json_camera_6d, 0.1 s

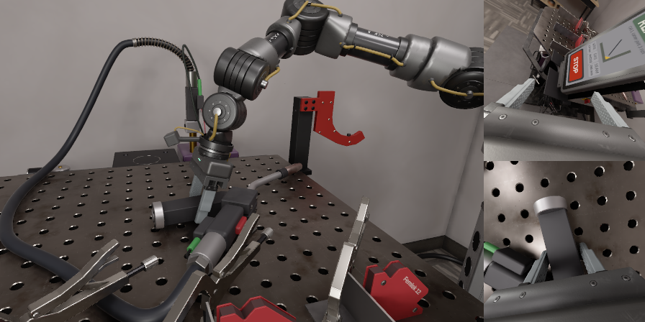R -93 101 633, -29 93 21, -39 -31 87, 57. L 553 23 256, -83 54 18, -24 -62 75, 110. Camera 327, 3 -94 -33
{"right": {"position": [-0.093, 0.101, 0.633], "rotation": [-0.874, -0.175, -0.453, -0.387, -0.313, 0.867], "gripper": 0.057}, "left": {"position": [0.553, 0.023, 0.256], "rotation": [-0.508, -0.574, -0.642, -0.243, -0.619, 0.747], "gripper": 0.110}}

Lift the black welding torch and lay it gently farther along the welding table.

{"right": {"position": [-0.092, 0.101, 0.634], "rotation": [-0.876, -0.176, -0.449, -0.381, -0.318, 0.868], "gripper": 0.073}, "left": {"position": [0.554, 0.023, 0.256], "rotation": [-0.508, -0.574, -0.642, -0.243, -0.620, 0.746], "gripper": 0.110}}
